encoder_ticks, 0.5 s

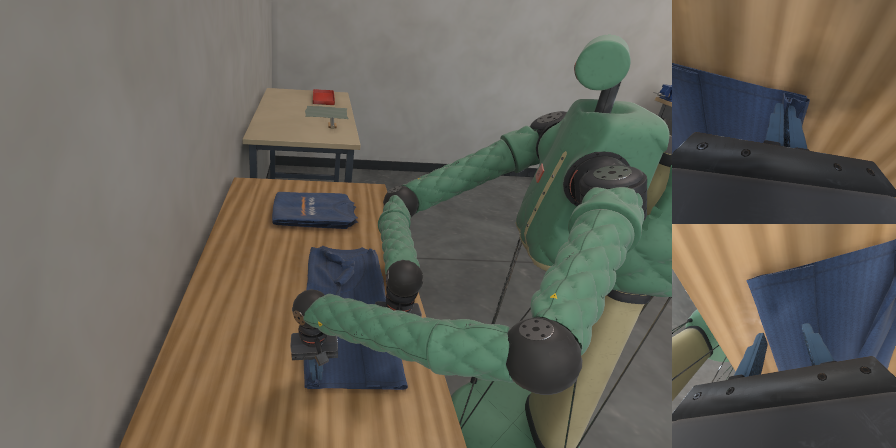R joints 63 -10 -86 88 -120 97 -6, 547 390 84, 3 0 -100, 98 18 3, 50. L joints 71 64 -92 96 83 -76 -46, 725 475 30, -10 -2 -99, 98 17 -10, 4. Torso joints 749. Base. Camera 621 1305 910, 9 -88 -47, -99 -13 6
2760,1938,1067,3045,685,3149,1982,50,2855,2773,999,3146,2988,1186,1520,4,749,0,0,2048

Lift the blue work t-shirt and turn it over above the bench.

2749,1883,1068,2974,685,3137,1969,50,2854,2772,999,3145,2988,1185,1520,3,750,0,0,2048
